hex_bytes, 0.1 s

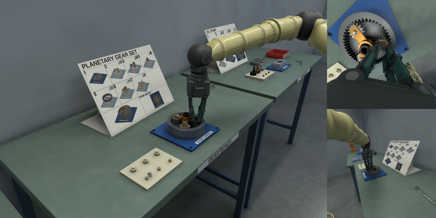R 126 451 863, 0 100 0, 100 0 -1, 18. Base. Camera 530, 0 44 90, 100 0 0

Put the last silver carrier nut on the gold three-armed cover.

7FD8007CF800800800D65800800800
